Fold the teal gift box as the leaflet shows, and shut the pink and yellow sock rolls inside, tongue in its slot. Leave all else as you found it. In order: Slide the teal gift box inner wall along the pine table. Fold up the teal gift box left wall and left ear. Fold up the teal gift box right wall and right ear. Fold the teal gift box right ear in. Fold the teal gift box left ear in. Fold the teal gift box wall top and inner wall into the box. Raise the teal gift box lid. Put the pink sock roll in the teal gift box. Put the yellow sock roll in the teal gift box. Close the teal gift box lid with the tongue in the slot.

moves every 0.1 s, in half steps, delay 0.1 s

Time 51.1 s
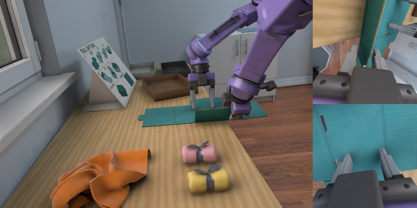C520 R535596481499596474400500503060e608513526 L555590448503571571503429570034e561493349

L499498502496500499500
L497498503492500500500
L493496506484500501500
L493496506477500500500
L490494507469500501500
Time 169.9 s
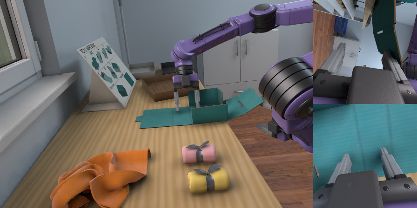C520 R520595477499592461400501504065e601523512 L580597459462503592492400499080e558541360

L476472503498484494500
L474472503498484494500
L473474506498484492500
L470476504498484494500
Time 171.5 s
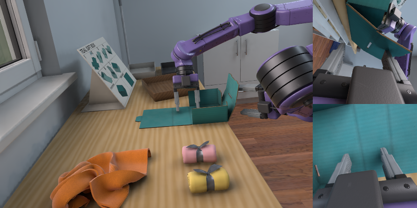C520 R520596477499592461400501505065e601523512 L564584460435512575482402500080e556537360

hold
R500514500 L488496501499496498500
L478492502499490496500
R500516500 L470488503496486495500
L467490501496486493500
L467492501496486493500
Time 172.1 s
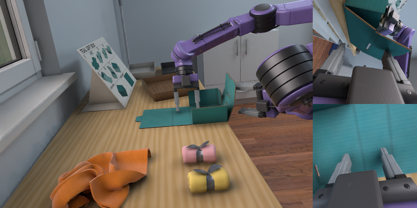C520 R520596477499592461400501505065e601523512 L562583460433513573481402500080e556536360

L467494501496488495500
L468496503498488494500e500500500
L470500503498488494500
L471502502498490494500
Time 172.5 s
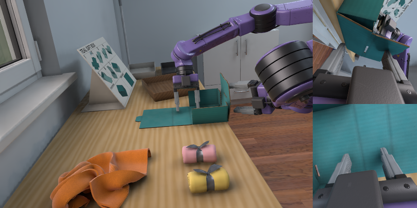C520 R520596477499592461400500505065e601523512 L557582461428517568478402501080e555534361

L471502502498490494500
L472502504497492490500
L474500503497494488500
L480500504497496490500
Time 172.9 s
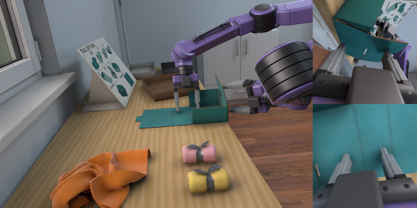C520 R520596477499592461400500505065e601523512 L553582461425520563474404500080e555534361

hold
hold
hold
hold
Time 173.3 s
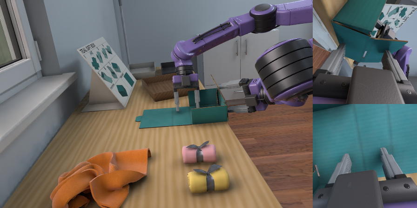C520 R520596477499592461400501505065e601523511 L551581461425523562471404501080e555533361

hold
L490504503500500492500
L487504504498500486500
L487504504498500480500
L487506504497500476497
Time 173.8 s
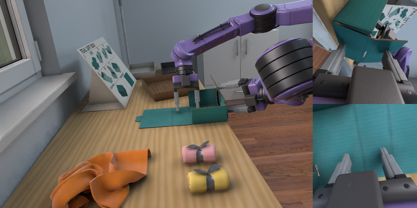C520 R520596477499592461400501505065e601523511 L550582461426526561467405501080e555532360

L488508503497498474500
L488510503497498474496
L488510503497496474500
L488510503495494474500
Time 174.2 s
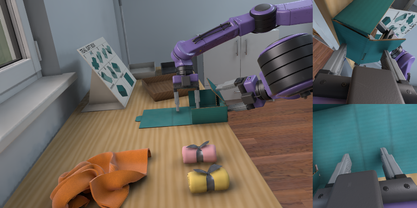C520 R520596477498592461400500505065e601523512 L549582461429536560455410501075e555530358

L488508503492492473500
L488510503490490474495
L490510503490488474500
L490514503488486474496
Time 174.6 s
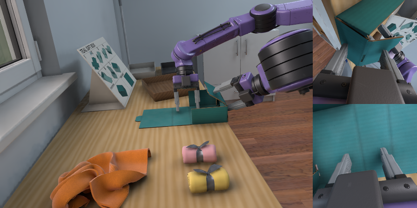C520 R520596477498592461400500505065e601523512 L548583461432548556444417502070e555528358

L493516504487486475500
L495516504484486473496
L495518504484486473500
L495518504484486473495
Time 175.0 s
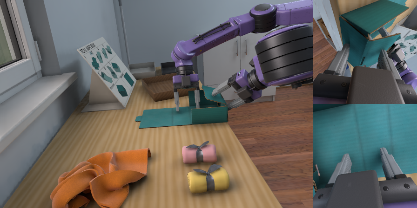C520 R520596477498592461400500505065e601523512 L548584461434558548435424502064e554526361

L495520504484486473500
L495518504482488474495
L497520503482488474500
L499518502484490473500
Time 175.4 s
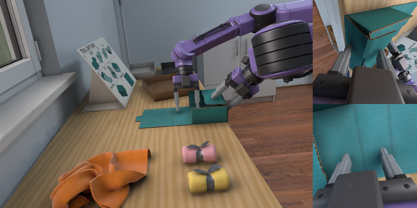C520 R520596477498592461400500505065e601523512 L547586462440571536424435503055e553524366

L498518501488494481500
hold
L498514501496500493500
L498512501e501514498
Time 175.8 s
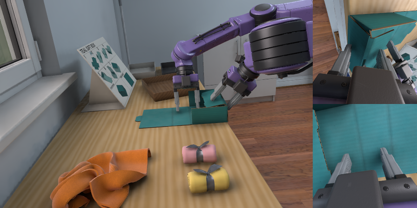C520 R520596477498592461400500505065e601523512 L547587462445578530419441503055e553524368

Le501514498
hold
hold
hold
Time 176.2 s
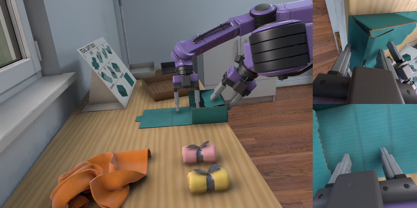C520 R520596477498592461400500505065e601523512 L547587462445578529419442503055e553525368

L498514501495498491495
L498516501492496486491
L500518500490494480500
L500518500490494478494
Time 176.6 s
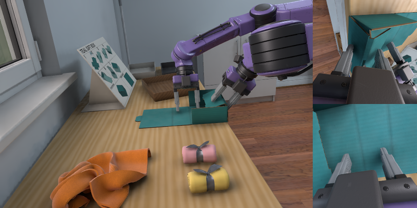C520 R520596477498592461400500505065e601523512 L547587462448581527417445504047e553525369

L502518499490496478496
L500516500491496477495
L502516501494498479495
L502516501496498478493
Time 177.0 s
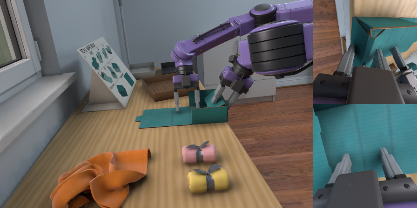C520 R520596477498592461400500505065e601523512 L548588462456587521411455504038e553525370

L502516501498500478500
L504516501498500480493
L504516501498502480500
L504516501498500480490
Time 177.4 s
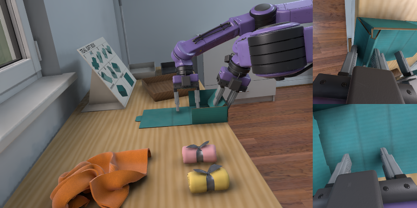C520 R520596477498592461400500505065e601523512 L548589462465592520407464504032e553526369

L506518500498500480500
L506518500498500480490
L510520499499502482500
L510520499499502482500
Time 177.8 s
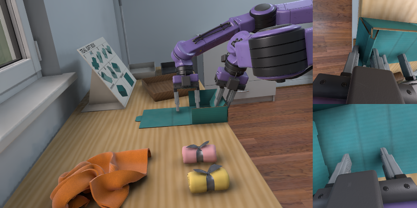C520 R520596477498592461400500505065e601523512 L549589462474595519404473504026e553527369

L510522499
hold
L510522499498500492500
hold
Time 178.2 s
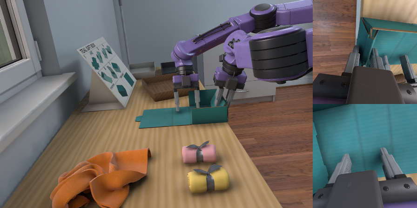C520 R520596477498592461400500505065e601523512 L549589462477595520403476504024e553527368

L508522500
hold
hold
hold
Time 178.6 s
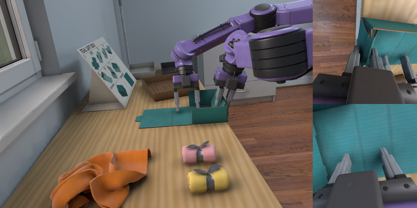C520 R520596477498592461400500505065e601523512 L549589462477595519403476504023e553527369

hold
L506522500498500494506
hold
hold
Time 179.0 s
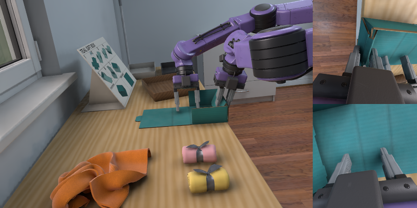C520 R520596477498592461400500505065e601523512 L549589462478596519403476504023e553527369

hold
L504522501500500494500
hold
hold
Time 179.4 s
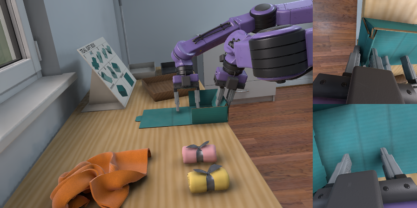C520 R520596477498592461400500505065e601523512 L549589462478596519403477504022e553527369

L504520501500500492500
hold
L502520501499502488500
L503518503498502486500
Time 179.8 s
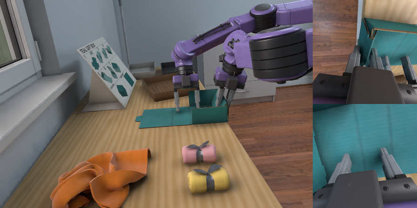C520 R520596477498592461400500505065e601523512 L550589462479596519402478504022e553527368

L503518503499502482500
L503516503499502482500
L502514501498500480500
L502514501498500480500
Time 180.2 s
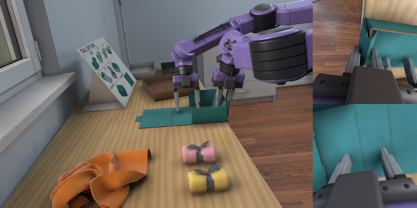C520 R520596477498592462400500505065e601523512 L549589462487597518401486505022e554528369

L502514501498500480500
L500512500498502480500
L500512500498502480500
L501512502499502482500
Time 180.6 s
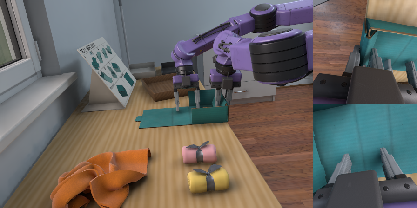C520 R520596477498592461400500505065e601523512 L550589462495598518400494505023e554529369

L499512502499502484500
hold
L498512501499500490500
hold
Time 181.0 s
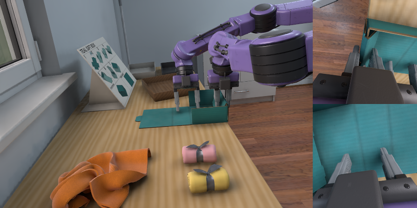C520 R520596477498592461400500505065e601523512 L550590462501598518400500506024e554529369

hold
hold
hold
R501510502 L498508501
R501502502 L499504502
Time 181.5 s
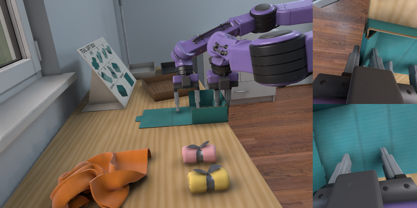C520 R520596477498592461400500505065e601523512 L550590462502598518400501506024e554529369

R501490502
R498474501
R496460493496500501500
R495454483492500500500
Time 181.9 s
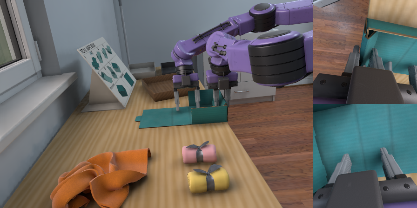C520 R520594477499592461400500504065e601521513 L549589462503598518400502505024e554529369

R494460471485500500500
R491464461482500501500
R489464455478500502500
R488464451478502502500
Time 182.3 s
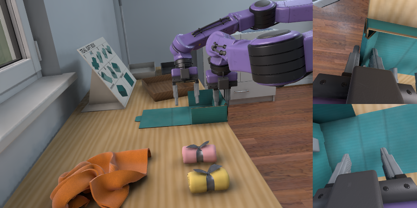C520 R519587473498589455400500504065e601519512 L549589462503598518400502505024e554529369

R488462451475502501500
R489462449475502501500
R488462449477500500500
R487464448478500502500
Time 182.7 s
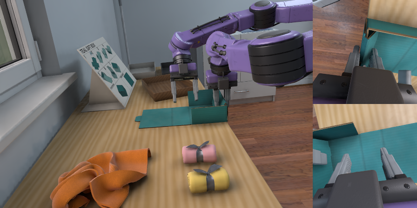C520 R518582466497583445400500505065e601520511 L549589462503598518400502505024e554529369

R486472446482500501500
R490482443486500502500
R491490440
R493494440
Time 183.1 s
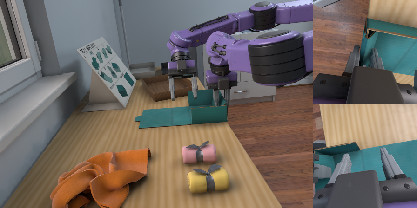C520 R516577457497577436400500505065e600521508 L549589462503598518400502505024e554529369

R493496438
R493498440
R494500443
R496500449
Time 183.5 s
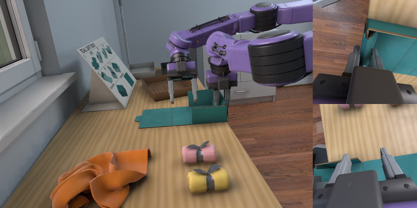C520 R515576447497576435400500505065e598521502 L549589462503598518400502505023e554529369

R497500461
R498500471
R498500484
hold
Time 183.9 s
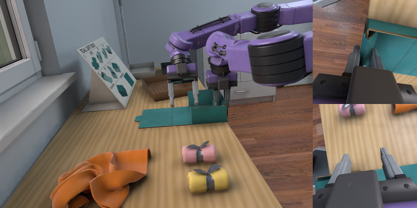C520 R514576440497576435400500505065e597521496 L549589462503598518400502505023e554529369

hold
hold
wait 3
R502500499
hold
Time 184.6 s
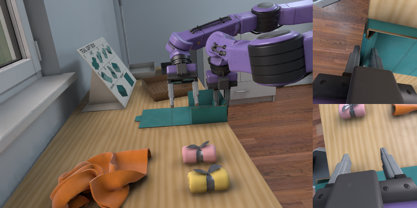C520 R514576439496576435400500505065e597521496 L549590462503598518400502505023e554529369

hold
hold
hold
R497512503
R495524506
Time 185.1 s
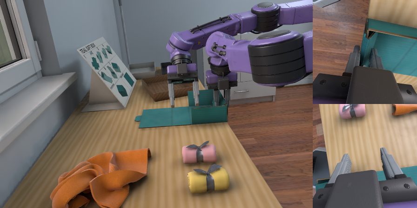C520 R515576439496576435400500505065e597521496 L549590462503598518400502505023e554529369

R495534506
R498538507499498498500
R498530513
R500520521
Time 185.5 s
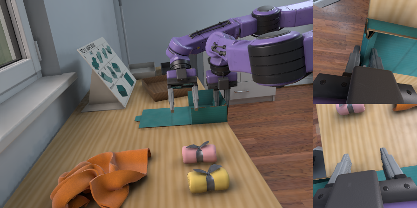C520 R514580440497576435400500505065e597524494 L549590462503598518400502505023e554529369

R500510523
R500504521
R501502516
R500500515
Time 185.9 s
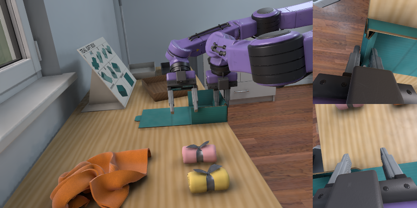C520 R514582443498576435400501504065e597526494 L549590462503598518400502505022e554529369

R502502514
R502502516
hold
L499504498
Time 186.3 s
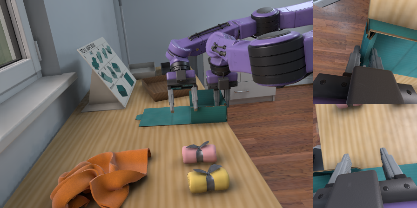C520 R514582445497576435400501505065e597525496 L550590462503598518400502506022e554529369

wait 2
R501506504
R501508504
R501510504
R501512504
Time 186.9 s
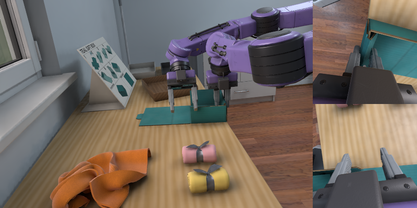C520 R514582445497575434400501505065e597525496 L550590462503598518400502506022e554529369

R502512506
R502514508
R503514510
R503514512
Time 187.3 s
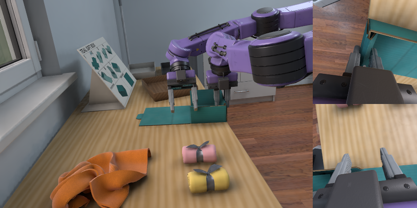C520 R514582445497575434400501505064e597525496 L550590462503598518400502506022e554529369

R504514513
R504514513
R502514516
R502516516
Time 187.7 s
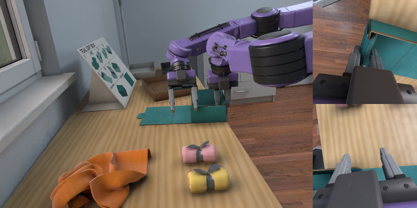C520 R515582446497575434400501506064e598525497 L550590462504598518400502506022e554529369

hold
hold
hold
R501506510
R500496506
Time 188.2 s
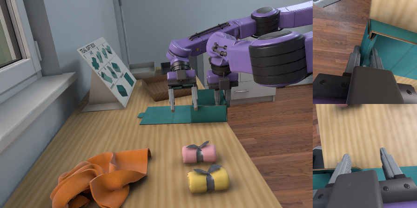C520 R515582446497575434400501506064e598525498 L550590462504598518400503506022e554529369

R500484506504494505500e499492511
R500472506504490507500e501486512
R499464511503484512500e503484512
R501462516502480514500e501488512
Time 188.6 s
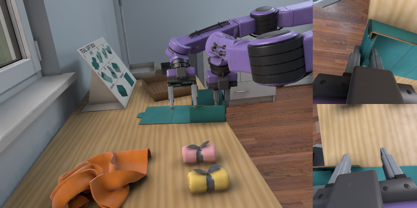C520 R514580448497576435400499503065e598524499 L549590462504598518400503506022e554529369

R501468527501476518500e501490516
R502474537502472520473e504492520 Le500506500
R504480544502468522500
R506484548502468522500
